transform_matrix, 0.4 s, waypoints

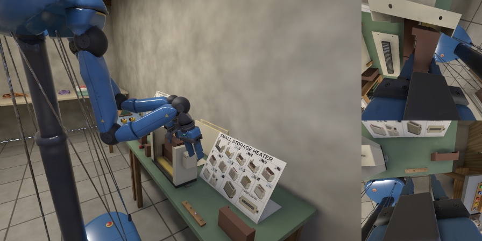R 407 -440 306, 24 -17 -96, 13 -97 21, 47. L 457 -152 250, 0 0 -100, -100 0 0, 40. Base. Camera -26 -1028 708, 49 81 -32, 86 -52 0
right matrix: 0.962 0.126 0.241 0.407 0.170 -0.970 -0.171 -0.440 0.212 0.206 -0.955 0.306; gripper: 0.047
left matrix: 0.000 -1.000 -0.001 0.457 -1.000 0.000 -0.002 -0.152 0.002 0.001 -1.000 0.250; gripper: 0.040
base: 0.000 0.000 0.000

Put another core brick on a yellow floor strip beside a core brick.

right matrix: 0.962 0.126 0.242 0.406 0.170 -0.970 -0.171 -0.439 0.213 0.206 -0.955 0.306
left matrix: 0.000 -1.000 0.000 0.451 -1.000 0.000 -0.001 -0.161 0.001 0.000 -1.000 0.169; gripper: 0.000
